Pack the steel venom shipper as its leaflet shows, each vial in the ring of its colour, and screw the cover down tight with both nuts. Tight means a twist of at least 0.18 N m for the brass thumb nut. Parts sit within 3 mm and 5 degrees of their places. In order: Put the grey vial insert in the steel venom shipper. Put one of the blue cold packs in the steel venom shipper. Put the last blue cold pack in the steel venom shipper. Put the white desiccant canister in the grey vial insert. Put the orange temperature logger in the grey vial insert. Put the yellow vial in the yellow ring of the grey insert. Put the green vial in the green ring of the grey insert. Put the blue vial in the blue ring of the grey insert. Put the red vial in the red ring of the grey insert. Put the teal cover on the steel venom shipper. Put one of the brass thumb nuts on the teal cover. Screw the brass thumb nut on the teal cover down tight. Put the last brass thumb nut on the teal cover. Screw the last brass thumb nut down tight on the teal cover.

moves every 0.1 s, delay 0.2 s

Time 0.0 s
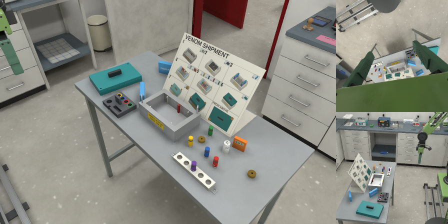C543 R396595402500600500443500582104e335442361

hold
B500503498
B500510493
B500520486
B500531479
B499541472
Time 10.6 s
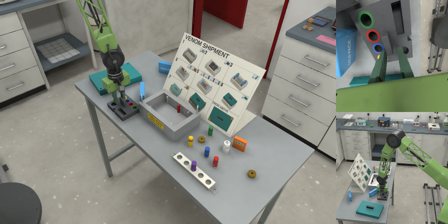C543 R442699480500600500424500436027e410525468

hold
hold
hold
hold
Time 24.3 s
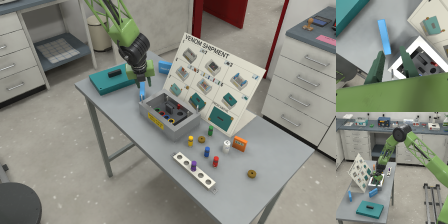C543 R471679485504594534599492508038e412519449

R498503503
R500501501
hold
hold
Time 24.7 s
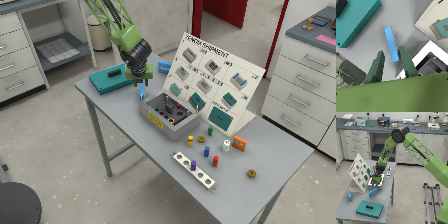C543 R468681489498591541600500504038e415523450

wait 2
R500502501
R500505503
R500513506
R500520509501500499500
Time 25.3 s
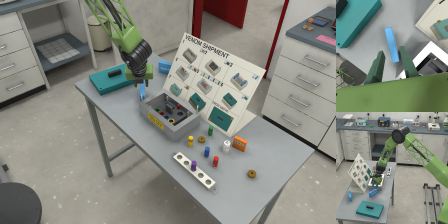C543 R468682490498591541600500505038e415523450

R500523510
R500519508
R499511505
R499506502
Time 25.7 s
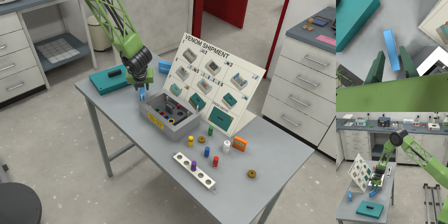C543 R468691494498591542600500505038e418530453

R500502501
hold
hold
hold
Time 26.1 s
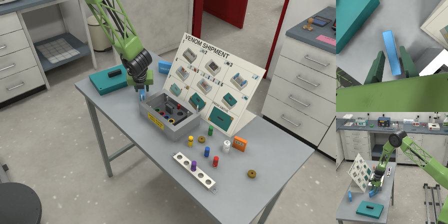C543 R468693494498591542600500505038e419532454

R500499500500500500462
hold
hold
hold
hold
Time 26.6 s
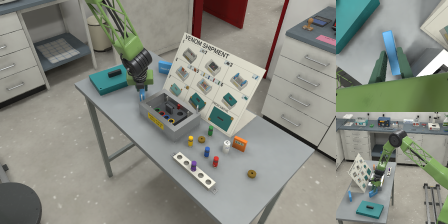C543 R468692494498591542600500505022e419531454

hold
R500499500
R500497500
R500491500
R500482500
R500474499
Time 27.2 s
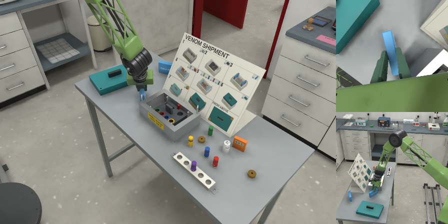C543 R468692494498591542600500505021e419531454

R501467498
R502469498500501500500
R502479497500502500500
R502490498
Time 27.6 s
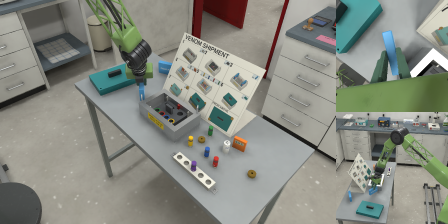C543 R468680494499591542600499504021e413521452

hold
hold
hold
R502497498500501500500
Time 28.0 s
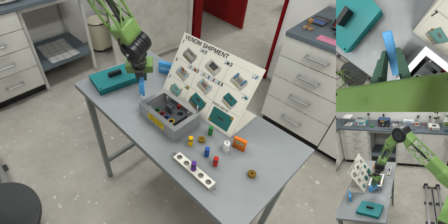C543 R469676493499591542600499503021e412519451

R505492494500503500500
R515482483500508500500
R526474472500514500500
R536474461500519500500
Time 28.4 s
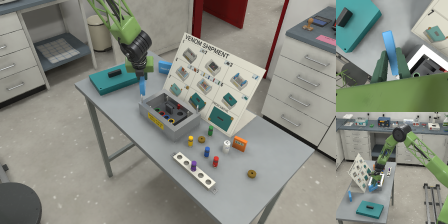C543 R470674491501591542600500499021e411518450

R541480455500523500500
R544486452500524500500
R544490451500525500500
R545496450500525500500
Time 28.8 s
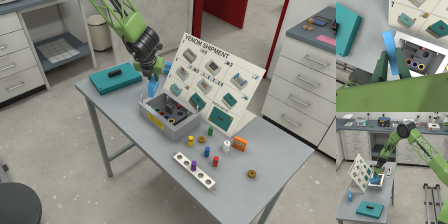C543 R486664474512591540595500470021e411514439

R544501451500525500500
R540507455500523499500
R534513461499519499500
R524519473499513499500
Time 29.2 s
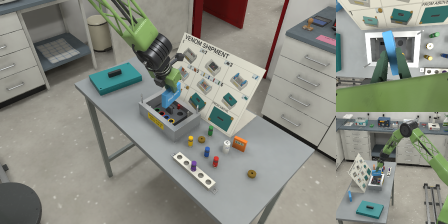C543 R507663451527591532576501435021e415518425

R514521485500508500500
R506516494
R501508498
hold
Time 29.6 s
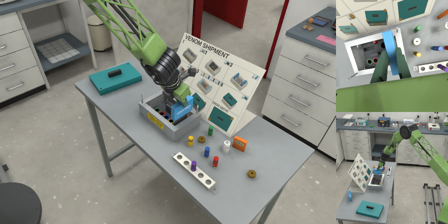C543 R514671443531591528567501425021e420524421

hold
R500500501
hold
R500500500
hold
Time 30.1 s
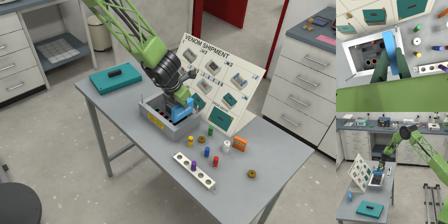C543 R514672443531591528567500426021e421525421

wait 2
R500500500
R500502500
R500505500499501500500
R500507500
R500509501
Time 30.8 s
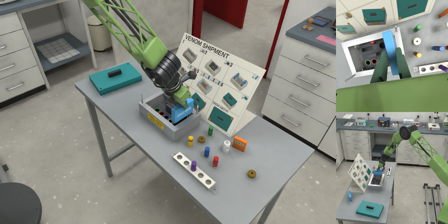C543 R514673443531591528567500425021e421526421

R500511500
R500514500
R500517500
R500519500
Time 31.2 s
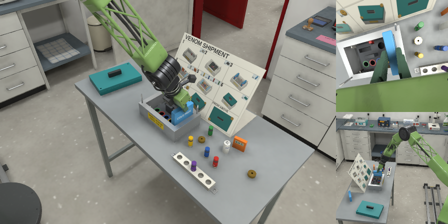C543 R514677443531591527566500425021e422528422

R500518500
R500515500
R500512500
R500508500
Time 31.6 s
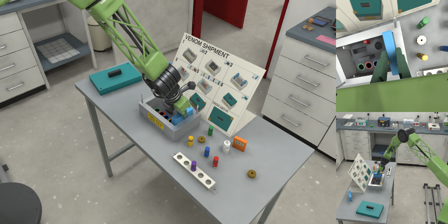C543 R514685443531591527566500425021e425534422

hold
hold
R500502500
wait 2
R500502500500500500514
R500502500500500500506
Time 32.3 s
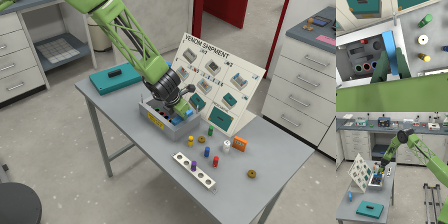C543 R514687443531591527566500425021e426536422

hold
hold
hold
R500498500
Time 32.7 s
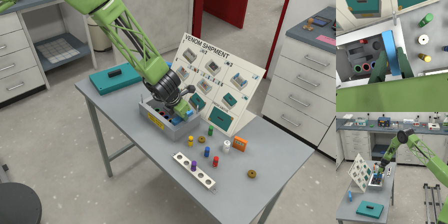C543 R514688443531591527566500425027e427537422

R500494500
R500488500
R500482501
R499475501499500500500
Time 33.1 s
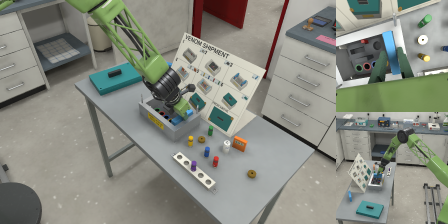C543 R514685443531591527566500425027e426535422

R499466506497498499500
R499457513494494497500
R497454522491489496500
R496455531487484495500
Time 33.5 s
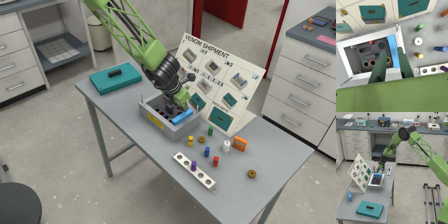C543 R514674445532592525568497427027e422528423

R496460540484480493500
R496466548483476491500
R495473553484474491500
R495479556486472491500
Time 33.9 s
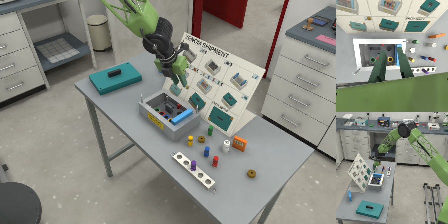C543 R512656459535592515583477449027e412515434

R495486559487471492500
R495490561487470493500
R493494562488469495500
R492500562489469497500
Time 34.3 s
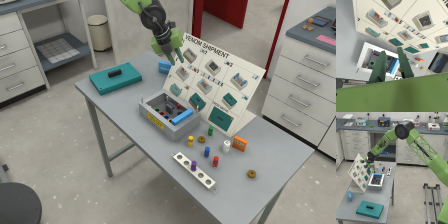C543 R510647484541590512591460493027e405510451

R492507561489469500500
R491512561488468503500
R490517559488469506500
R489522556488470509500
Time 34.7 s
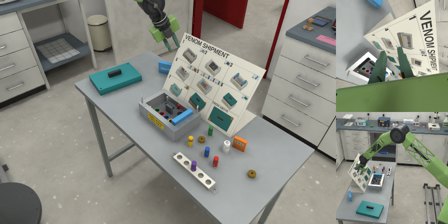C543 R506649514535592515579462548027e403515470

R489531552487471512500
R489538547488473514500
R490543539490478513500
R492546528492483511500
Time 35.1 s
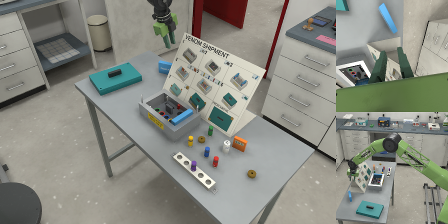C543 R501661536514599508555486582027e408534486

R495544519494489508500
R498537510497494505500
R499525503
R499513500
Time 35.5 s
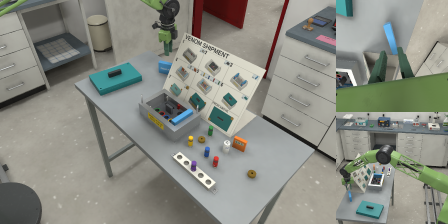C543 R499678545501600500541500591027e412552494

R500504501500500500500
hold
R500500500
hold
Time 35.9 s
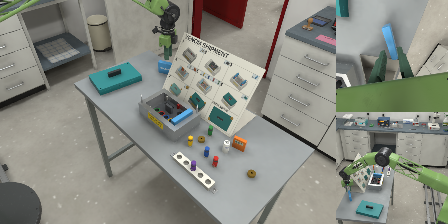C543 R499683545500600500539500592027e414558496

hold
hold
R500499500500500499511
R499497500499500497500
R498497501496500490500
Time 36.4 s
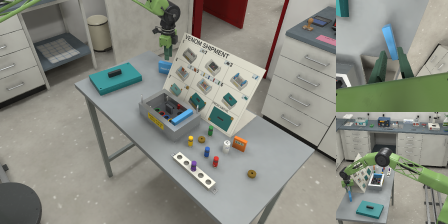C543 R499683545500600500539500592027e414558496

R496498501494500483500
R495499502493500481500
R496502501492500482500
R498506500492499483500
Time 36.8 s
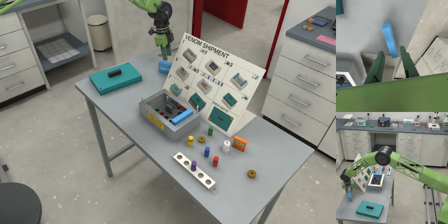C543 R497682546517598494539499592038e409552499

R499509500493499485500
R503514499495500490500
R507519497497500494500
R508519495
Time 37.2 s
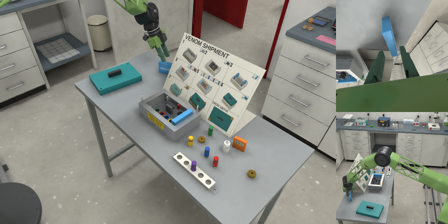C543 R497685546540590484539500592038e403550507

R506514496
R504509498
R503506499
hold
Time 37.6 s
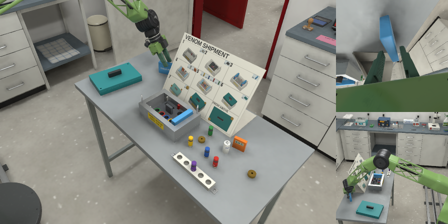C543 R500692544542589483538500592038e405555507

hold
hold
R500500500500500500462
hold
hold
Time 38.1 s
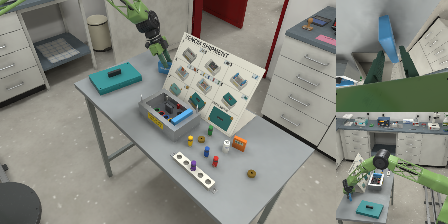C543 R500692544542589483538500592038e406556507

hold
hold
hold
hold
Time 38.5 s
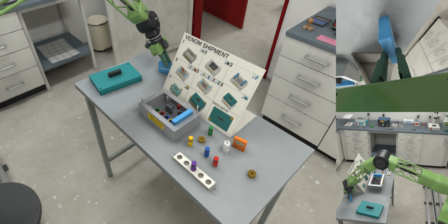C543 R500692544542589483538500592021e406556507

R500498500
R500494500
R500487500
R500479500
R499470500
R499464500
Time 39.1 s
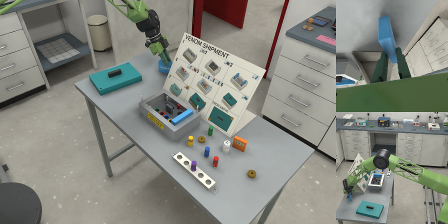C543 R500690544542589483538500592021e405554507

R500469500
R500481500
R500492500
hold
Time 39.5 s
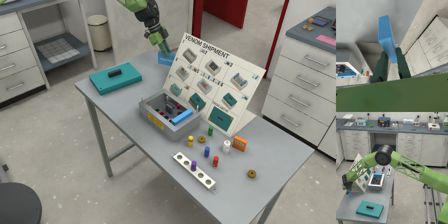C543 R500677544542589483538500592021e402545505

hold
hold
R500496500
R500489500
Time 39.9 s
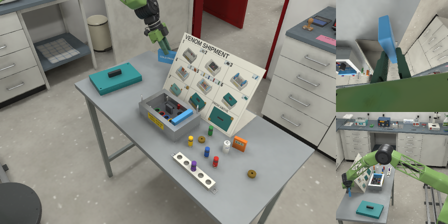C543 R500675544542589483538500592021e402543504

R499471497501499500500
R499455493503496501500
R497447486504492504500
R495451480504488507500
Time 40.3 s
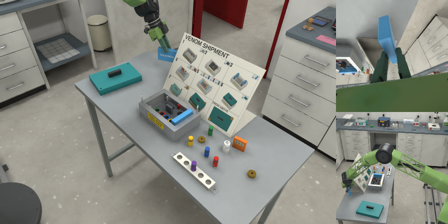C543 R500670544542589483538500593021e400539503

R493461477505485508500
R493468474506484508500
R494476474506484507500
R494481475506484505500
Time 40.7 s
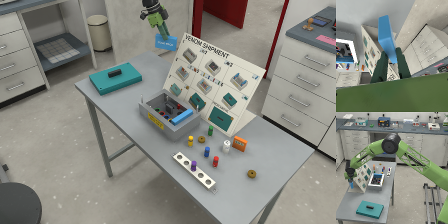C543 R498649536536593495523496597021e396521490

R493485475506484503500
R494487474506484502500
R495491474506485501500
R495493474506486499500
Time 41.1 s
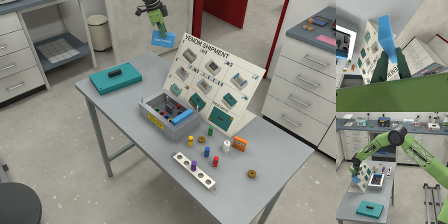C543 R495640525529595511500488599021e395510476

R495495474506486498500
R495495473505487497500
R496498473504488495500
R496501473503488494500
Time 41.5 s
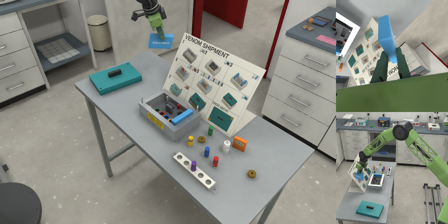C543 R493637513526593527476479595021e395502462

R496502472502489494500
R496503472501489493500
R496506472499490492500
R497510472498491492500
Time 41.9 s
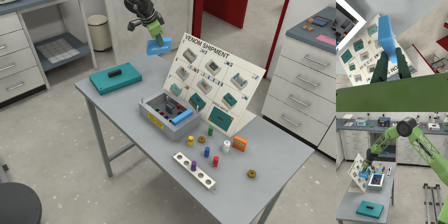C543 R491637502528590534461478589021e395500455

R497514471497491493500
R496518471496491493500
R496523471495492493500
R496531470493492494500
